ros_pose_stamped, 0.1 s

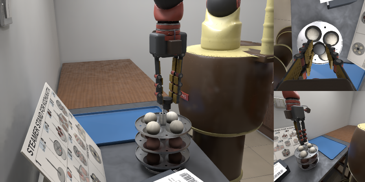R 440 276 236, 0 0 -100, 100 -3 0, 32. Camera 799 912 490, -37 -88 -31, -92 39 -2
pose: {position: {x: 0.4403, y: 0.2763, z: 0.2358}, orientation: {x: -0.716, y: -0.698, z: -0.001, w: 0.001}}
gripper: {position: 0.0315}

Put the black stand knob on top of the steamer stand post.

pose: {position: {x: 0.4400, y: 0.2735, z: 0.2353}, orientation: {x: -0.716, y: -0.698, z: -0.001, w: 0.001}}
gripper: {position: 0.0003}
